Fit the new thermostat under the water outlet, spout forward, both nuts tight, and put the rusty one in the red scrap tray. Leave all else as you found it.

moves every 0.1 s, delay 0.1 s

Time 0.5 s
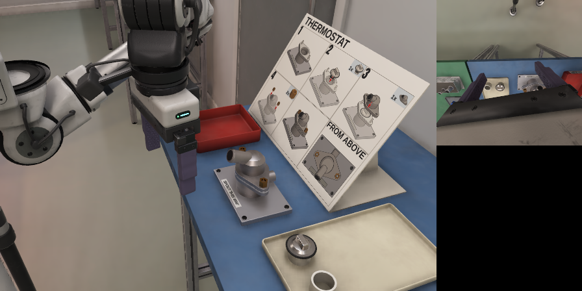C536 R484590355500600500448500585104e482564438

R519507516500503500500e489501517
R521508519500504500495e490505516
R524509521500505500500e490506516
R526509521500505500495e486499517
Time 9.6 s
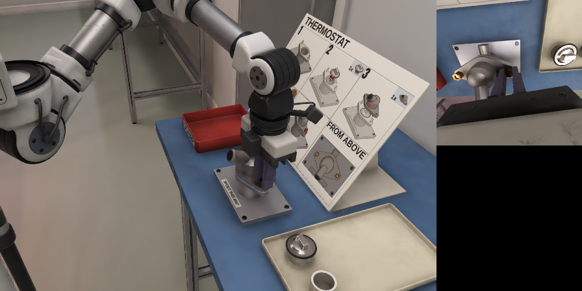C536 R522626388500600500566500425014e460548451

R500500500500442500500
R500500500500442500500
R500500500500443500500
R500500500500457500500
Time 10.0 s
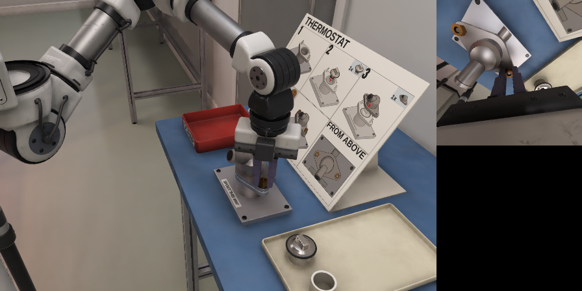C536 R522626388500600500599500489014e460548451

R500500500500479500500
hold
hold
R500500500500500500500
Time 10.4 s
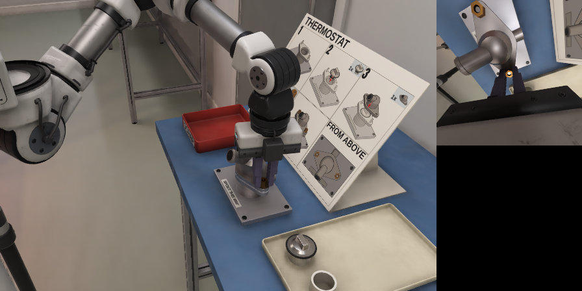C536 R522626388500600500598500518014e460548451

R500499500e501503502
R500498500e501505503
Re501503502
hold
hold
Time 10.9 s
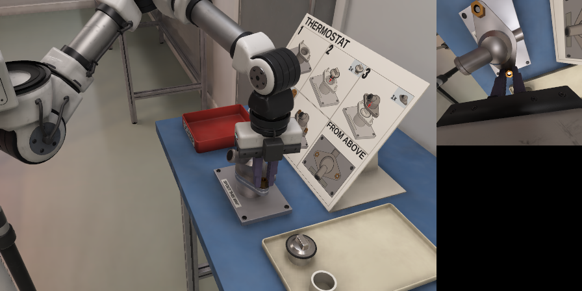C536 R522626388500600500598500518014e460550452

hold
R500500500500500500514
R500500500500500500509
hold
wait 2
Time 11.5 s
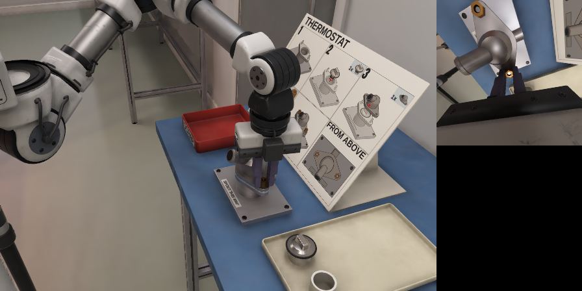C536 R522626388500600500598500518022e460550452

hold
hold
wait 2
R500500500500513500500
R500500500500537500500
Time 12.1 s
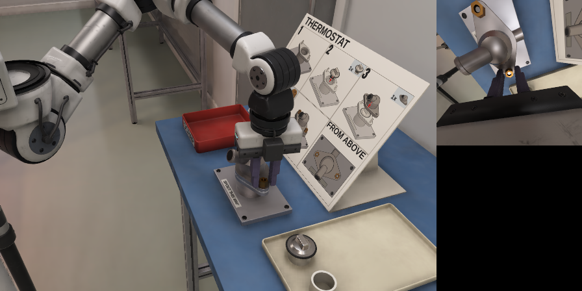C536 R522626388500600500599500516023e460550452

R500500500500555500500
R500500500500561500500
R500500500500561500500
R500500499500561500500
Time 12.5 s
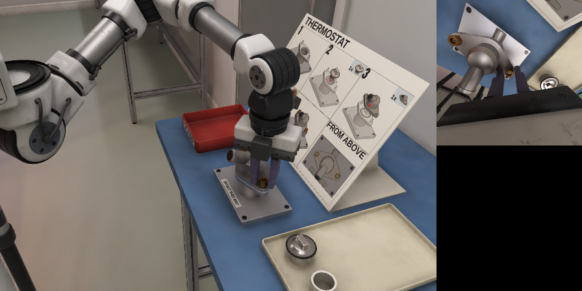C536 R522626388500600500587500452023e462557456

R500500499500561500500
R499500500500562500500
R500501501500562500500
R500500500500561500500
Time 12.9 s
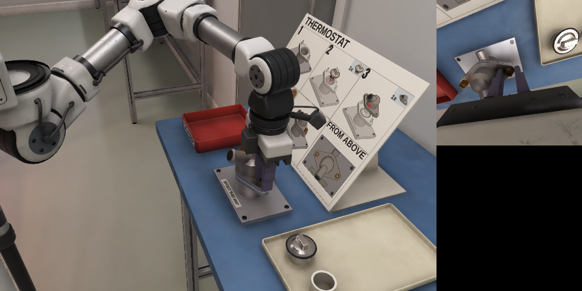C536 R522626388500600500517500401023e465566459

R500500499500561500500
R500500500500561500500
R500501500500561500500
R501500500500561500500
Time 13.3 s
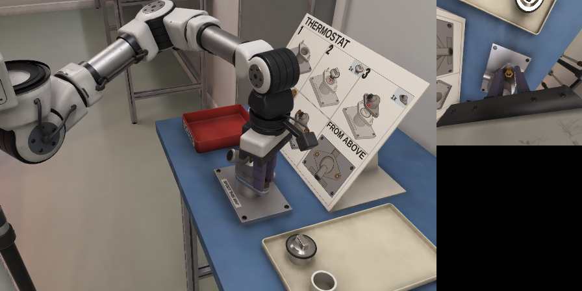C536 R522626388500600500433500425023e468575460

R500500500500548500500
R500500500500525500500
hold
hold
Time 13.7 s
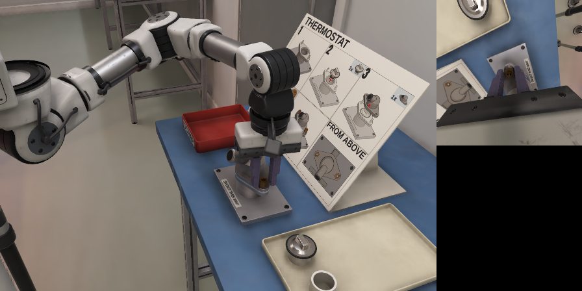C536 R522626388500600499402500482023e469580461

hold
hold
R500500500500500500492
hold
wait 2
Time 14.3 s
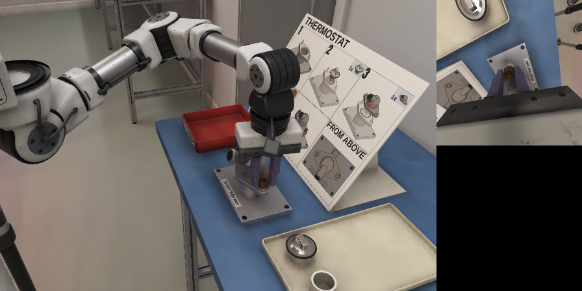C536 R522626388500600500402500483022e469580461

R500500500500500500493
hold
R500500500500500500494
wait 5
R500500500500488500500
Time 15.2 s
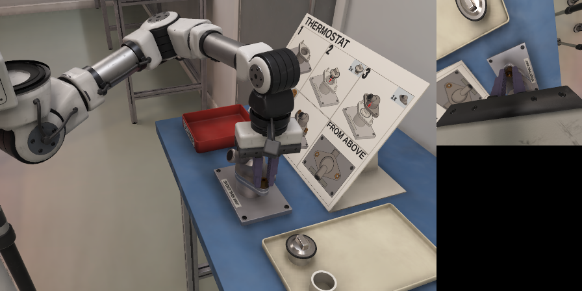C536 R522626388500600500402500483014e469580461

R500500500500467500500
R500500500500453500500
R500500500500448500500
R500500500500447500500
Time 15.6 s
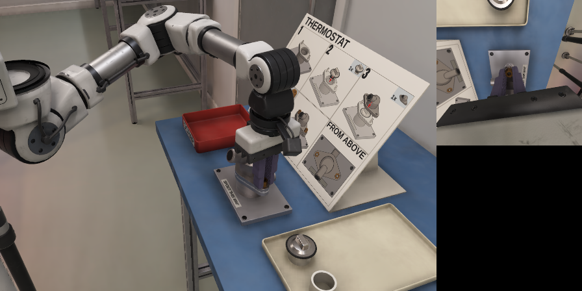C536 R522626388500600499422500438014e468576460

R500500500500447500500
R500500500500447500500
R500500500500447500500
R500500500500447500500
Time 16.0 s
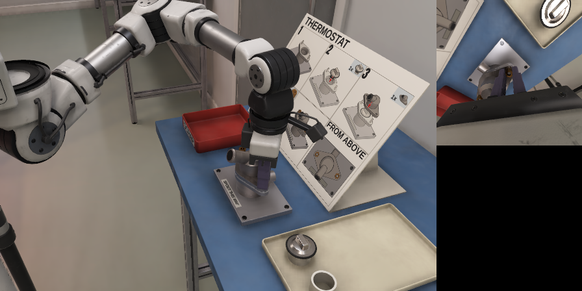C536 R522626388501600500488500401014e466569459

R500500500500459500500
R500500500500480500500
hold
hold
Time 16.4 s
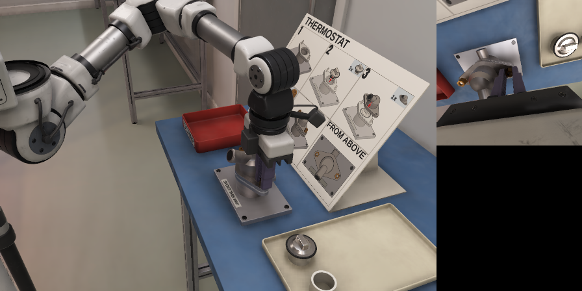C536 R522626388501600500534500406014e464563458

R500499500e502505501
R500498500e502508503
hold
hold
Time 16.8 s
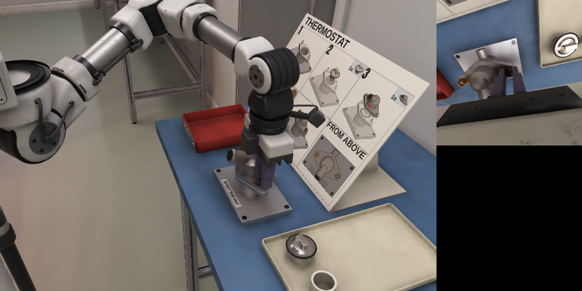C536 R522626388501600500534500406014e465565458

hold
hold
R500499500
hold
hold
R500499500500500500514
R500499500500500500509
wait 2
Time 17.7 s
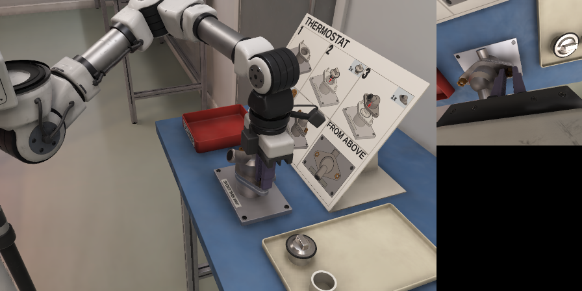C536 R522626388501600500534500406021e465565459

hold
hold
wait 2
R500500500500500500494
hold
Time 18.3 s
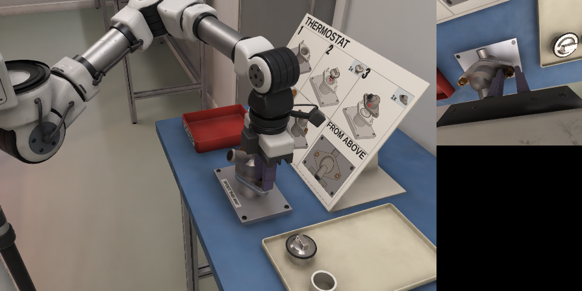C536 R522626388501600500534500406023e465565458

R500500500500500500494
hold
R500500500500500500495
hold
R500500500500500500495
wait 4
R500500500500496500500
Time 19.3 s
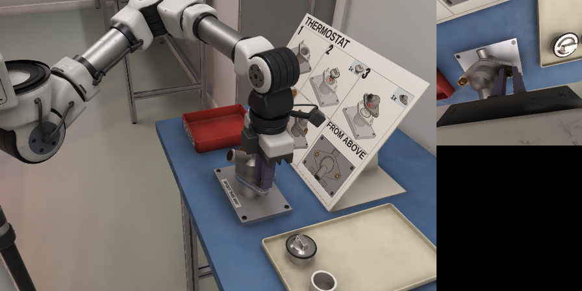C536 R522626388501600500534500406014e465565458

R500500500500488500500
R500500500500481500500
R500500500500479500500
R500500500500479500500
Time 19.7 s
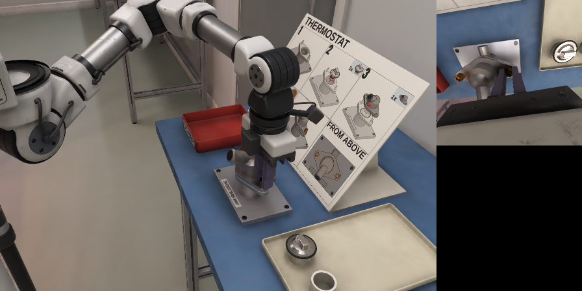C536 R522626388501600500548500412014e464564458

R500500500500479500500
R500500500500479500500
R500500500500479500500
R500500500500479500500
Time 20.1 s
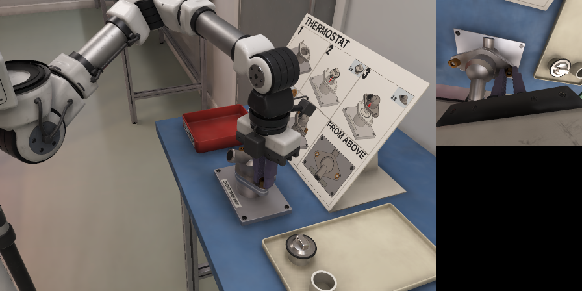C536 R522626388501600500572500431014e463560457

R500500500500479500500
R500500500499479500500
R500500500499479500500
R500500500500479500500
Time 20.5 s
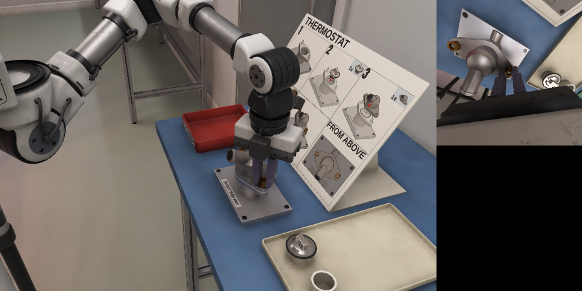C536 R522626388501600500590499457014e462556455

R500500500500480500500
R500500500500487500500
hold
hold
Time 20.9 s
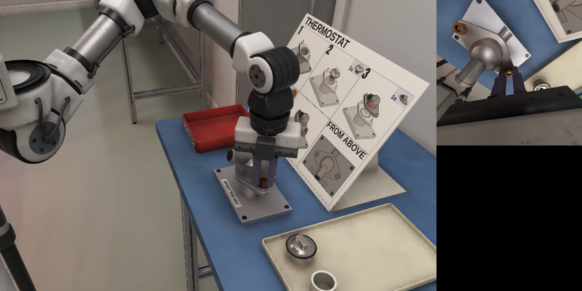C536 R522626388501600500598499482014e461553454

R500500500500500500514
R500500500500500500510
hold
hold
hold
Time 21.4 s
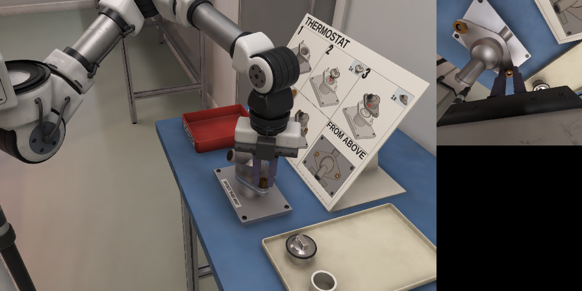C536 R522626388501600500599499483022e461553454

hold
hold
R500500500500511500500
R500500500500535500500
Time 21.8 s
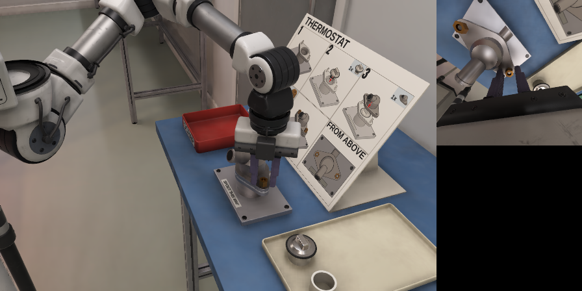C536 R522626388501600500598499481024e461553454

R500500500500553500500
R500500500500560500500
R500500499501561500500
R500500500501562500500
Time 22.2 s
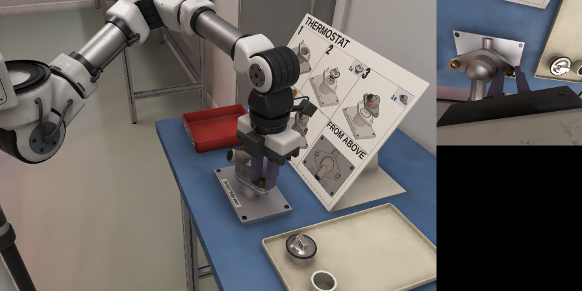C536 R522626388500600500549500413024e464563458

R500500500500562500500
R500500501500561500500
R500501500500561499500
R500500500500561500500
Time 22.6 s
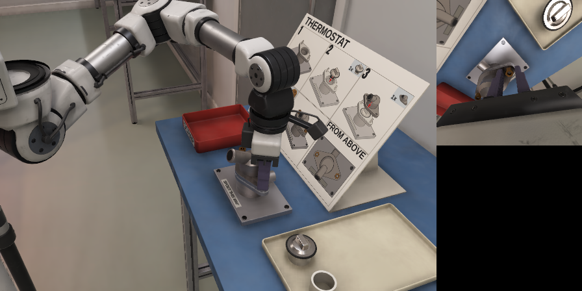C536 R522626388500600500473500404024e466569459

R500500500501561500500
R500500500501562500500
R500501500500562500500
R500500500500561500500
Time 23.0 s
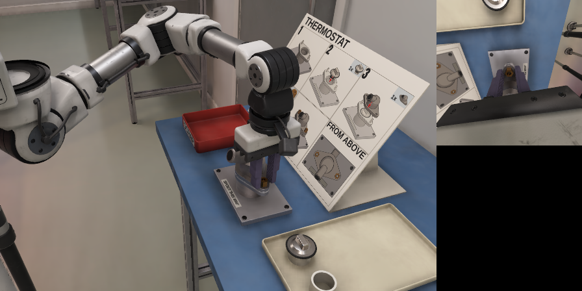C536 R522626388500600500404500472024e469579461

R500500500500550500500
R500500499500527500500
R500500500
hold
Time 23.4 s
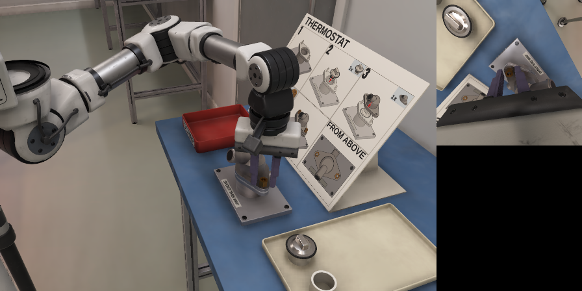C536 R522626388500600499402501518024e470582461

hold
hold
R500500500500500500494
hold
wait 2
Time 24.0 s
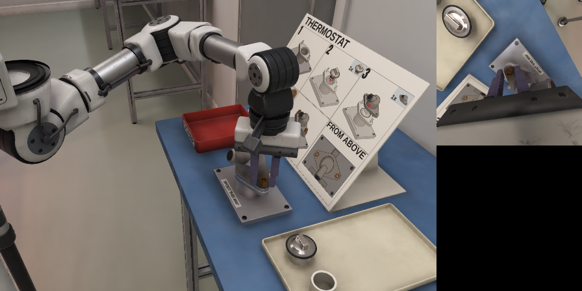C536 R522626388500600499402500517018e470582461

R500500500500500500494
hold
R500500500500500500495
hold
R500500500500500500495
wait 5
R500500500500489500500
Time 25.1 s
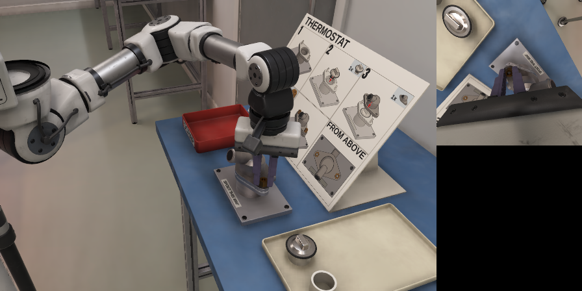C536 R522626388500600499402501517014e470582461

R500500500500467500500
R500500500500450500500
R500500500500443500500
R500500500500442500500
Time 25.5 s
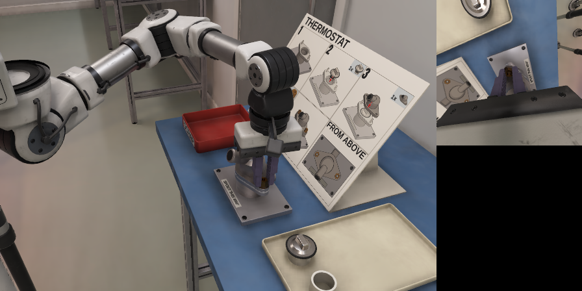C536 R522626388501600500410500456014e468577461

R500500500500442500500
R500500500500442500500
R500500500499442500500
R500500500499442500500
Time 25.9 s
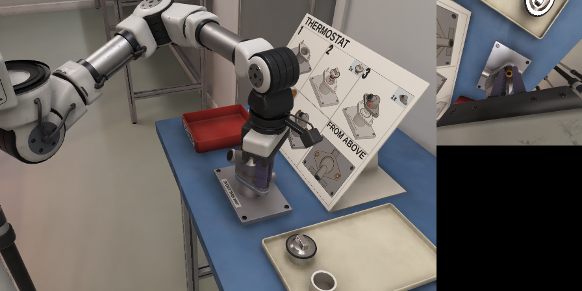C536 R522626388501600500473500404014e466569459

R500500500500443500500
R500500500500443500500
R500500500500442500500
R500500500499442500500
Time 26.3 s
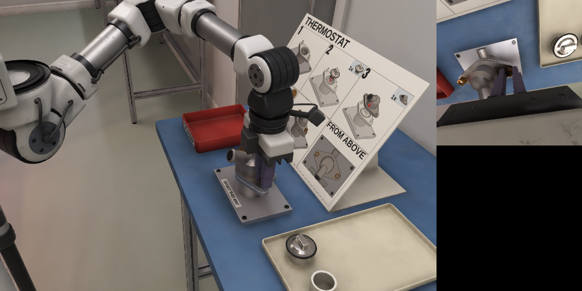C536 R522626388501600500545500411014e464562458

R500500500499442500500
R500500500500442500500
R500500500500442501500
R500500500500445501500
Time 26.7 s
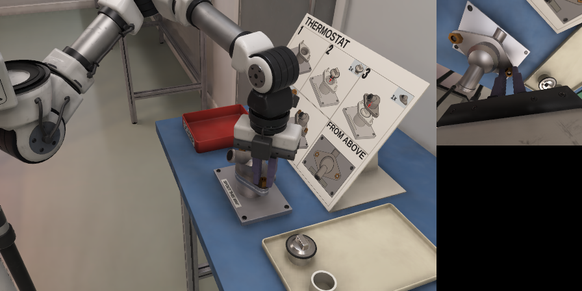C536 R522626388501600500597499475014e461552454

R500500500500464500500
R500500500500485500500
hold
hold
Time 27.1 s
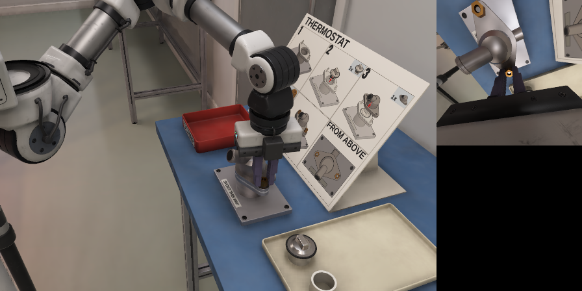C536 R522626388501600500598499518014e459548451

R500499500500500500500
R500498500e501505503
Re501505504
hold
hold
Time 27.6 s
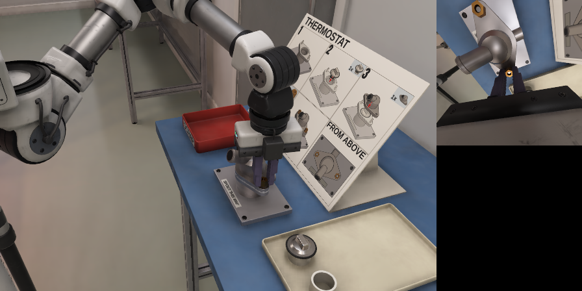C536 R522626388501600500598499518014e460549452

hold
R500500500500500500514
R500500500500500500510
hold
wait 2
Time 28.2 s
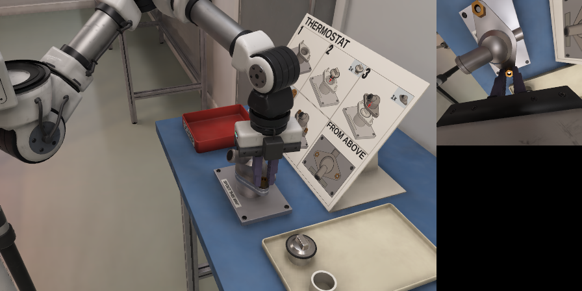C536 R522626388501600500598499518026e460549452

hold
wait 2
R500500500500509500500
R500500500500532500500
R500500500500552500500
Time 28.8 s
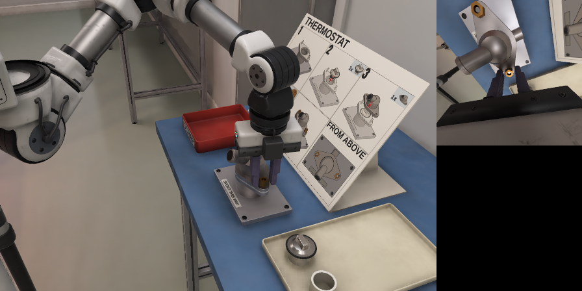C536 R522626388501600500599499514024e460550452

R500500500500560500500
R500500500500561500500
R500500500501562500500
R500500500501562499500
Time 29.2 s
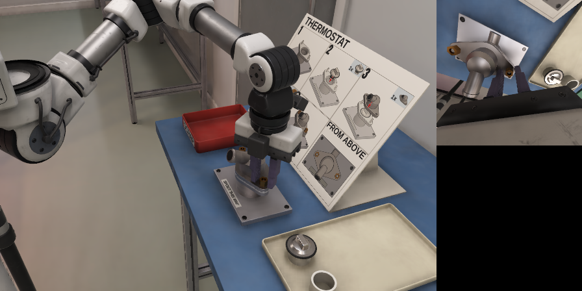C536 R522625388500600499578499437024e463559457

R500500500500561500500
R500501500500561500500
R500501500500561500500
R499500500500561500500
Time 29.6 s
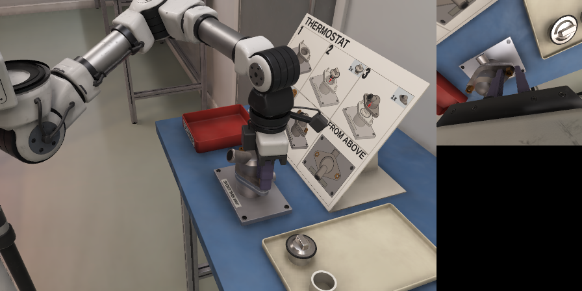C536 R522625388501600500499500400024e466568459

R500500500501561500500
R500500500501562500500
R500500500500562500500
R500500500500552500500
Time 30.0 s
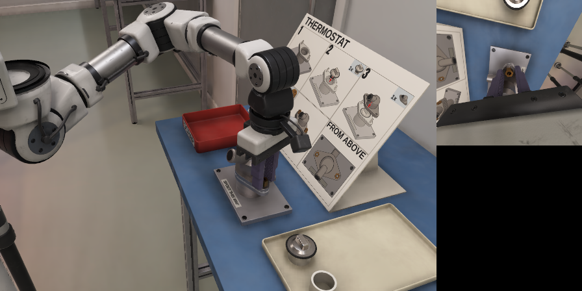C536 R522625388500600500415500448024e469578461

R500500500500529500500
R500500499
R500500499500501500500
hold
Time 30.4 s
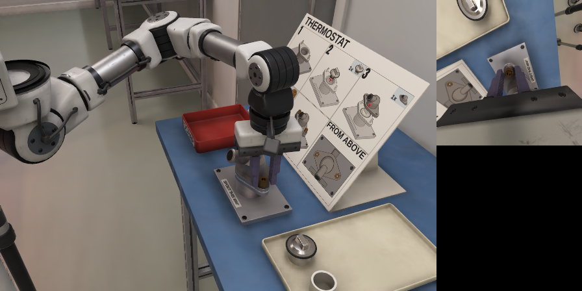C536 R522625388500600500402500482024e469579461

hold
R500500500500500500494
hold
hold
R500500500500499500494
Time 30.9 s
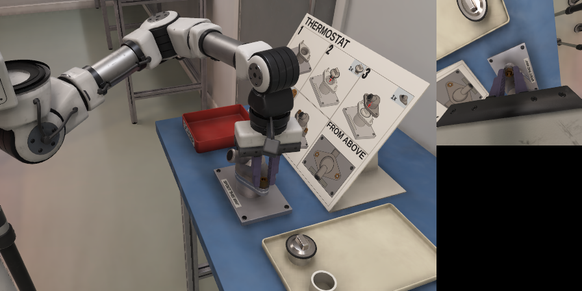C536 R522625388500600500402500482018e469579461

hold
R500500500500500500495
hold
R500500500500500500495
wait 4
R500500500500491500500
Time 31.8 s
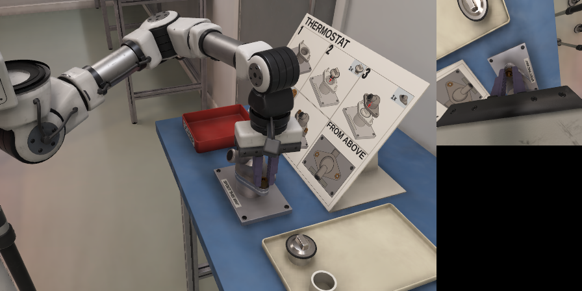C536 R522625388501600500402500482014e469579461

R500500500500470500500
R500500501500452500500
R500500501500444500500
R500500501500443500500
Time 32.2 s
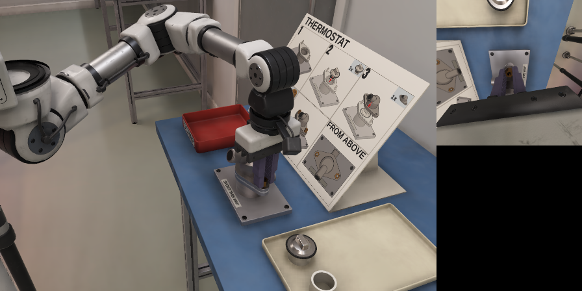C536 R522625388501600500422500438014e468576460

R501500500499443500500
R501500500499443500500
R501500500500443500500
R500500500500442500500
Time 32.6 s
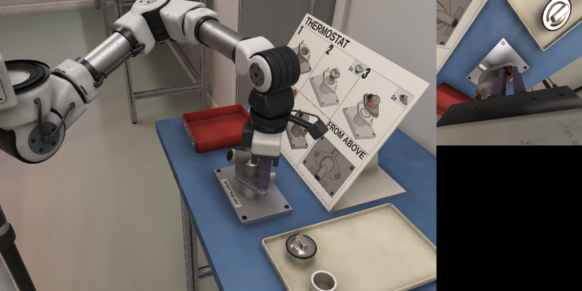C536 R522625388501600500494500400014e466568459

R500500500500442500500
R500500500500443500500
R500500500500443500500
R500500499499443500500
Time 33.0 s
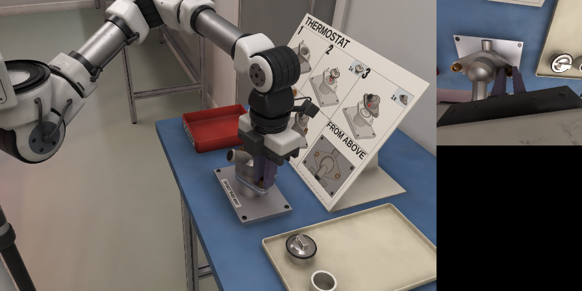C536 R522625389501600500570500429014e463559457

R500500499499443500500
R500500499500443500500
R500500499500451500500
R500500499500473500500
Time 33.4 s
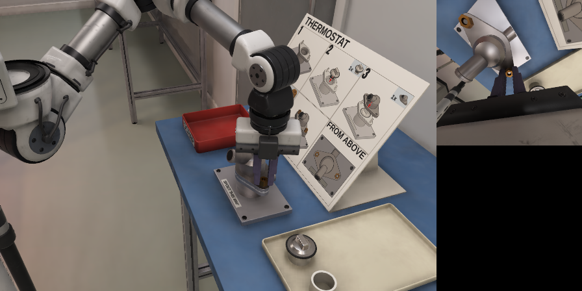C536 R522625389501600500599499511014e459548451

hold
hold
R500499500500500500500
R500498500e502506504
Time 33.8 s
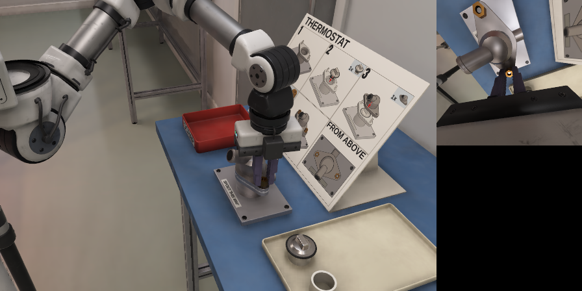C536 R522625389500600500598499518014e459548451

hold
hold
R500500500500500500515
R500500500500500500510
hold
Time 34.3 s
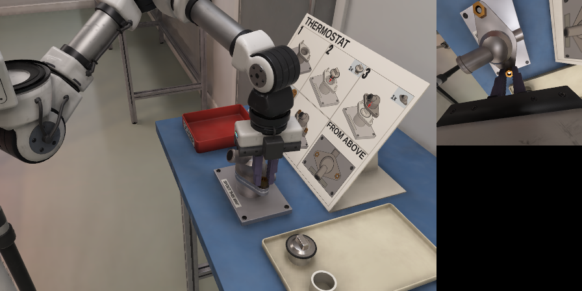C536 R522625389500600500598500519014e460549452

hold
hold
hold
hold
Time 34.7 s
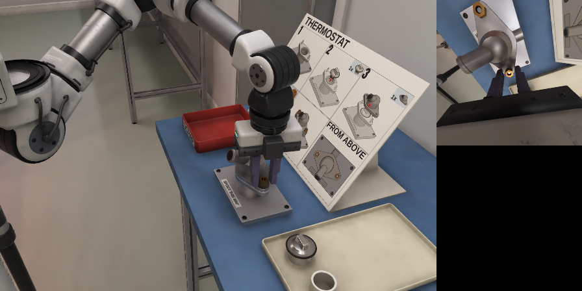C536 R522625389500600500598500519024e460549452

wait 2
R500500500500507500500
R500500500500530500500
R500500500500551500500
R499500499500560500500
